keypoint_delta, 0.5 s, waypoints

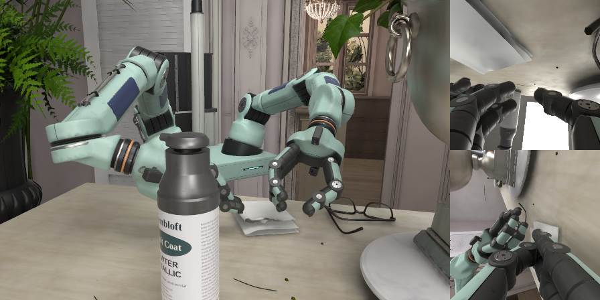R 10 212 619, 93 35 9, -35 94 -3, 0, tips 0 20 174, 15 21 191, -15 23 191. L 129 228 608, -40 54 -74, 91 17 -37, 27, tips 0 25 177, 15 -24 178, -15 -24 178. Camera 294, 0 22 98, 100 0 0

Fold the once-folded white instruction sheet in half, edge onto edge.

R515504490476554510467550511t500522479i500494499m500496499 L500500500504501498496499502t500499499i500500500m500500500
